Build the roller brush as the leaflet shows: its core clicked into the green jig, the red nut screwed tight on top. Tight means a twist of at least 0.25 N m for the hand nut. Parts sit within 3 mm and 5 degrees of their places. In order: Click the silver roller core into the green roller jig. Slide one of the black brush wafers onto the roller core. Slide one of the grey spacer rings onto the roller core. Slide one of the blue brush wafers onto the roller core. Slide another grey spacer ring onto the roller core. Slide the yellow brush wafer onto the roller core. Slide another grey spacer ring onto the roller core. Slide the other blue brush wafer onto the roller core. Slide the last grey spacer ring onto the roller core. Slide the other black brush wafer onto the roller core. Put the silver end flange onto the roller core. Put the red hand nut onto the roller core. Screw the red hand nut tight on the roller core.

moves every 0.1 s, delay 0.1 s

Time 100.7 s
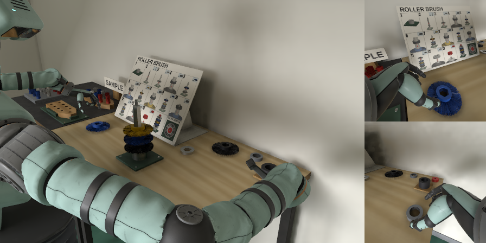C523 R555623421456576547573500568041t513502604i512576605m506536562e504580334 L406614553544576453427500432041t512497604i513424605m505464562e311576514

R493511506
R496506504
R497502501
hold
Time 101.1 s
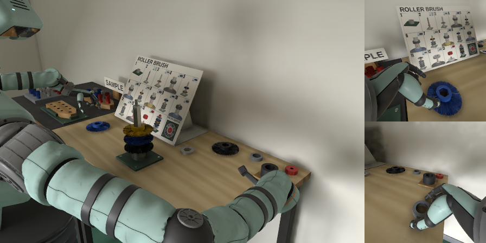C523 R552628424456576547573500568041t513502604i512576605m506536562e504583335 L406614553544576453427500432041t512497604i513424605m505464562e311576514

hold
hold
Rt500505500i501495500
R499498498
Ri500495500
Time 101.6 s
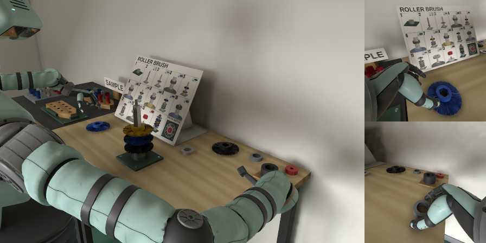C523 R552629424456576547573500568039t513503605i512574605m506536562e504583335 L406614553544576453427500432041t512497604i513424605m505464562e311576514

Rt500504500i500495500
Ri500495500
Rt500503500i500495500
Rt500504500i500495500
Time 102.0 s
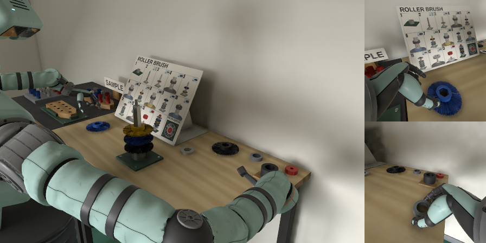C523 R552628424456576547573500568030t513509605i513568605m506536562e504583335 L406614553544576453427500432041t512497604i513424605m505464562e311576514

Rt500504500i500495500
Rt500504500i500495500
hold
Rt500510499i501491498m500500498
Rt501516497i502485496m500500497
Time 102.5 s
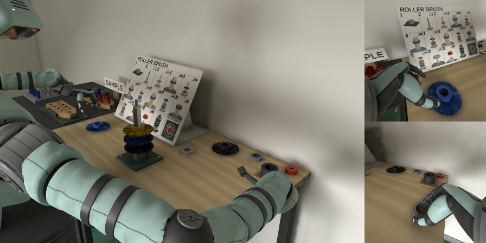C523 R552628424456576547573500568026t513511605i513563606m506536562e504583335 L406614553544576453427500432041t512497604i513424605m505464562e311576514

Rt501517497i502485496
R499495499t501518497i502484496m500500497
R499491500m500500497
R496485501
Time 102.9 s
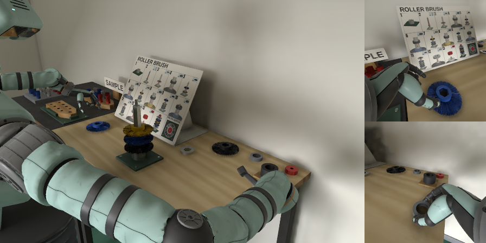C523 R552628424456576547573500568024t513513604i513562605m506536559e504582335 L406614553544576453427500432041t512497604i513424605m505464562e311576514

R492480504500499500500m500500497
R485476509500498500500
R478472513500498500500
R471471517500497500500m500500498
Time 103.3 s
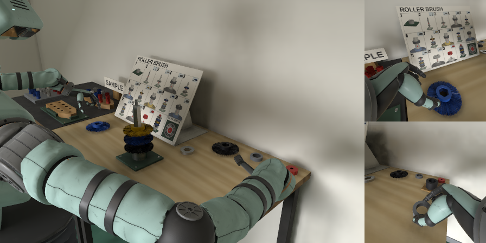C523 R549620426456577547572500569024t513512604i513562605m506536556e504577333 L406614553544576453427500432041t512497604i513424605m505464562e311576514

R465471521500496501500
R463472523500496501500
R463471524500496500500m500501499
R462471523500495500500
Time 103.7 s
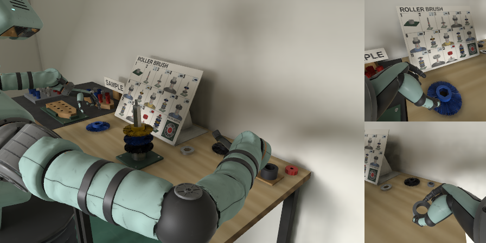C523 R534608435454577544569500572024t513513604i513562605m506536554e505569333 L406614553544576453427500432041t512497604i513424605m505464562e311576514

R462472523501495501500
R462472523501496501500
R462472523500496500500
R462471523500495500500
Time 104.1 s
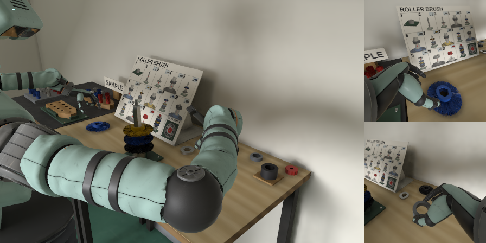C523 R517596445451577541564500577024t513513604i513562605m506537553e507564337 L406614553544576453427500432041t512497604i513424605m505464562e311576514

R463471523501495501500
R463472523501496500500
R462472523500496500500
R462472523500496500500
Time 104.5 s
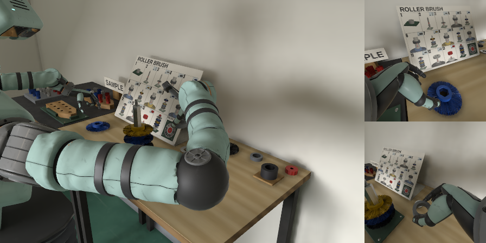C523 R501584456448577538559500581024t513513604i513562605m506537553e510562347 L406614553544576453427500432041t512497604i513424605m505464562e311576514

R464474522501496500500
R465479521501497500500
R466485520500498501500
R469491518500498501500
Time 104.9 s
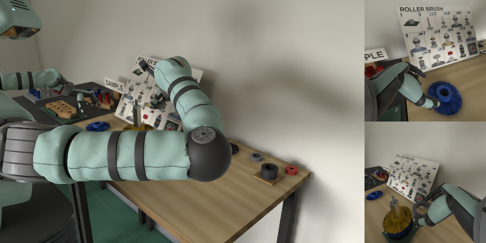C523 R484574466447577535555500584024t513513604i513562605m506537553e513559361 L406614553544576453427500432041t512497604i513424605m505464562e311575514

R472496516
R476499514501500500500
R480500511
R485499507
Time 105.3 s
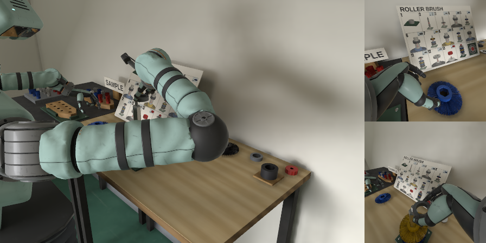C523 R472572474446577534553501585024t513513604i513562605m506537553e513558374 L406614554544576453427500432041t512497604i513424605m505464562e311575514

R491499503
R496499501t502518497
hold
hold
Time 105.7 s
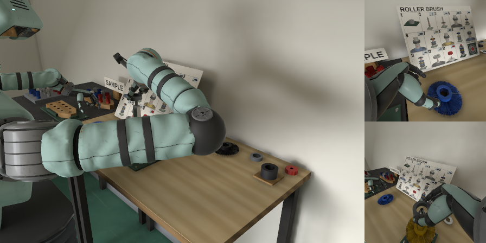C523 R467572477446577534553500585024t513513604i513562605m506537553e513558378 L406614553544576453427500432041t512497604i513424605m505464562e311575514

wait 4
R500499498
hold
R500498498
R500498498
hold
hold
R500500499
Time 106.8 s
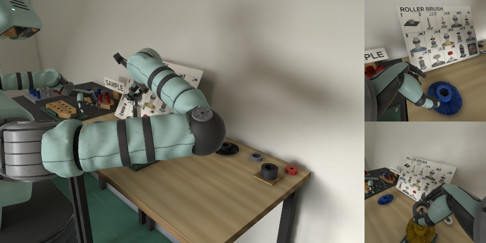C523 R467572477445577534553500585024t513513604i513562605m506537553e513558378 L406614553544576453427500432041t512497604i513424605m505464562e311576514

R500501500
R501502501
R501502502
R500502502
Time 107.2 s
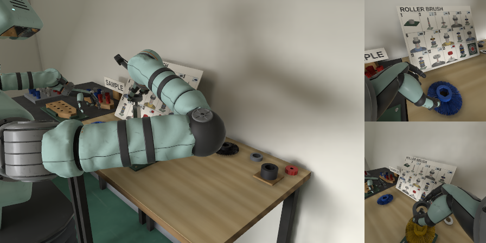C523 R467574478445576534553500585024t513513604i513562605m506537553e513559378 L406614553544576453427500432041t512497604i513424605m505464562e311576514

R500503501
R501503500
R501503499
R500503499
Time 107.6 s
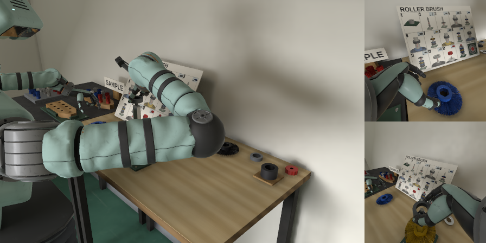C523 R468575479446577534553500585024t513513604i513562605m506537553e513560379 L406614554544576453427500432041t512497604i513424605m505464562e311576514

R499503499
R499503499
R500503499
R500504498
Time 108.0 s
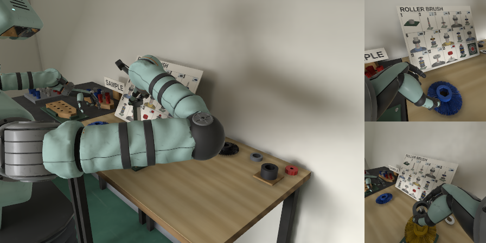C523 R468577479446577534553500585024t513513604i513562605m506537553e513561379 L406614554544576453427500432041t512497604i513424605m505464562e311575514

R500504498
R500503498
R499503499
R499503499
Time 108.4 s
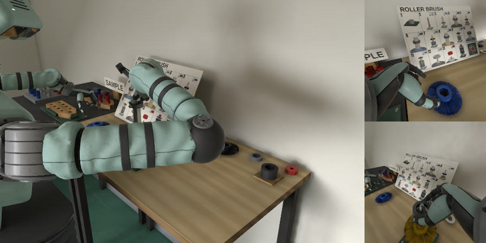C523 R468580479445576534553500585024t513513604i513562605m506537553e513563379 L406614553544576453427500432041t512497604i513424605m505464562e311576514

R500502498
hold
hold
hold
R500505499 L502502496
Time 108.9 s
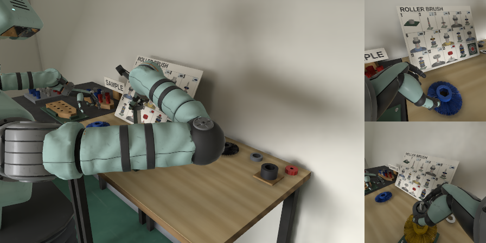C523 R468581479445576534553500585024t513513604i513562605m506537553e513563379 L406614553544576453427500432041t512497604i513424605m505464562e311576514

R500513499 L505507492
R500521498 L509513488
R500526498 L511518486
R500525499 L511519486
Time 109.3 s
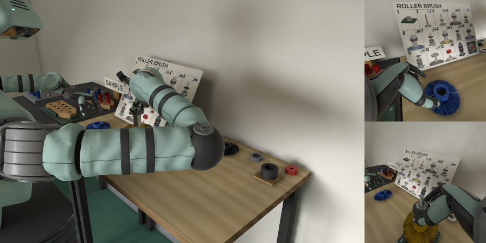C523 R468587479445576534553500585024t513513604i513562605m506537553e513567378 L409618551544576453427500432041t512497604i513424605m505464562e312577514

R499520499 L510516487
R499512498 L507511490
R500505498 L504505494
L501501496
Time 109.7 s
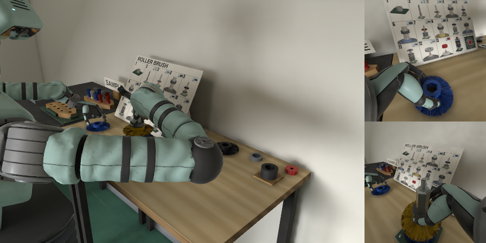C523 R467596479445576534553500585024t513513604i513562605m506537553e513574378 L413626546544576453427500432041t512497604i513424605m505464562e313582514

L500499498
hold
hold
Rt502513498i501488498 L500498500t500497500i500502500
R500500499t500505500i500496500 L501497500t500495500i500505500
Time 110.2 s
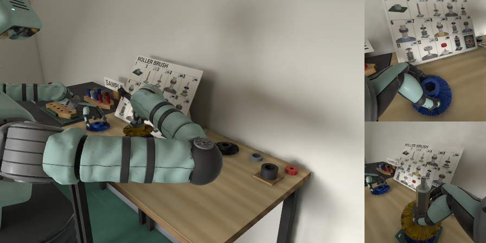C523 R468597479445576534553500585024t514513605i513562605m506537553e512574378 L413626545544576453427500432041t513497604i513424605m505464562e314582514

Rt500499500i500501500 Lt500495500
R500499498t499499500i500501500 Lt500496500i500505500
R504497496t499498500i500502500 Lt500496500i500505500
R509494493t499498500i500502500 Lt500496500i500505500
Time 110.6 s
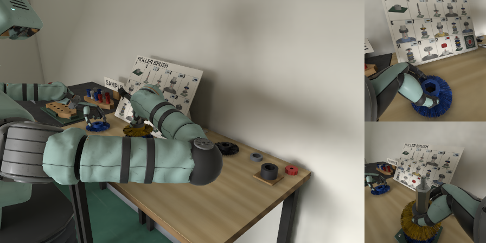C523 R468597479446576534553500585027t514511605i513564605m506537553e512574378 L414626546544576453427500432033t513492604i513429605m505464562e314582515

R515492489t500495500i500506500m500500501 Lt500496500i500505500
R523491486500501500500t500492500i500510500m500499505 Lt500496500i500505500
R531493485500504500500i500509500m500499506 Lt500496500i500505500
R537497486500508500500t499496500m500499506
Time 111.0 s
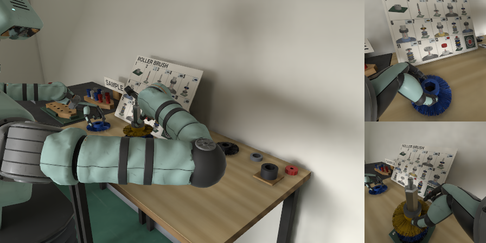C523 R475594475446576535554500584035t514506605i513570605m506537555e513571371 L414626546544576453427500432027t512489604i513435606m505464562e314582515

R541502490500511500500t499499500m500500504 Lt501490499i501509498m500500498
R543507493500514500500m500500503 Lt501484498i501515497m500500497
R545510494500517499500 Lt501483497i501515496
R546511495500518499500 Lt501482497i501517497m500500497
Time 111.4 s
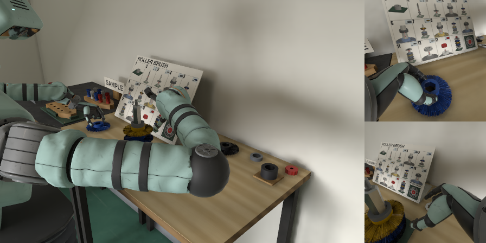C523 R493595471452576543567500574041t513502605i513575605m506536561e513570362 L414626546544576453427500432025t513488604i513437605m505464560e314582515

R545511496500517500500 Li502517497
R545512496500517500500 L499498499m500500497
R545512496500518499500 L499495499i503517496
R545511497500518499500e500506504 L500491499
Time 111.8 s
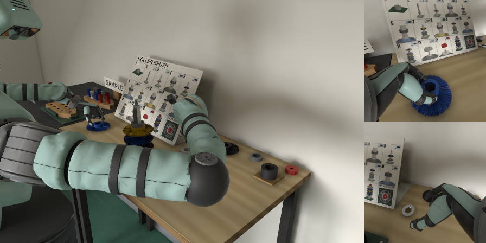C523 R514601470464576554584501555041t513502605i513576605m506536562e513572359 L414626546544576453427500432025t512487604i512437605m505464557e314582515

R545511497500518499500e500506507 L502484496m500500498
R545511497500518499500e500509509 L504478493500502500500
R545512496501518499500e500510512 L509472487500505500500
R544512497501518500500 L515468481500507500500m500499498
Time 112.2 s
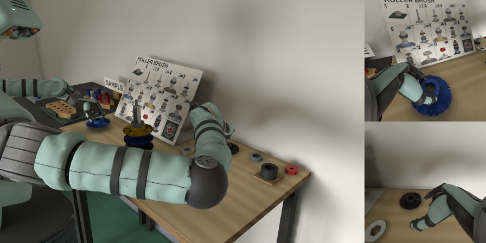C523 R535607469480577561595500530041t513502605i513576605m506536562e513575360 L415620544543577452426500433025t512488604i513437605m505464555e314578515

R545511497500519500500 L519465475500510500500
R544511497500518499500 L523465470500512500500
R539510498500516499500 L524465468500512500500
R533508498500514499500 L525464468500512500500
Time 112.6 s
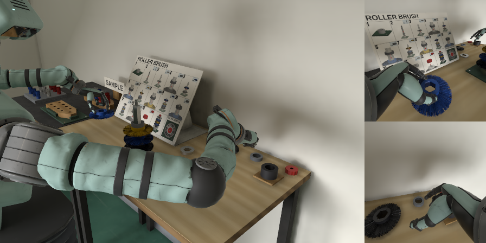C523 R556613468497576564600501504041t513502605i513576605m506536562e512579367 L423606534536577447417500444025t512488604i513437605m505463553e318573519

R522505499500510499500 L525463468499512499500
R512503499500506499500 L525463467499512499500
R506500499500504499500 L525464467500512500500
R502499500 L525464468500512500500
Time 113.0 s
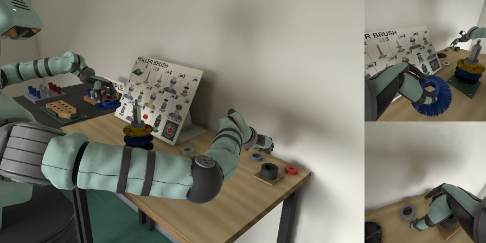C523 R567616468507577564599500489041t513502605i513576605m506536562e512581373 L434591520525577441408500460025t512488604i513437605m505463553e330571524

L524465468500512499500
L524466468499512499500
L524471468499510500500
L523477469500508500500
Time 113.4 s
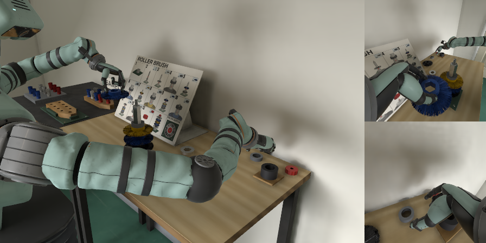C523 R568616468508577564599500487041t513502605i513576605m506536562e512581373 L445576506514577437402500478025t512488604i513437605m505463553e347569529

L521485471500505499500
L520492473500502499500
L519497473
L518499474
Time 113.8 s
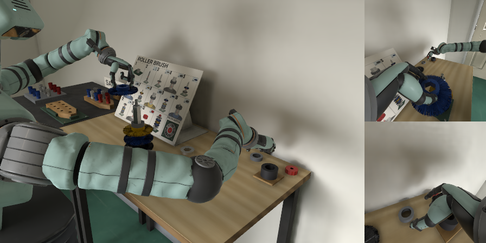C523 R568616468508577564599500487041t513502605i513576605m506536562e512581373 L455569493508577437401499487025t512488604i513437605m505463553e362566530

R499498499 L516500477
L514500480
L509499486
L504499492
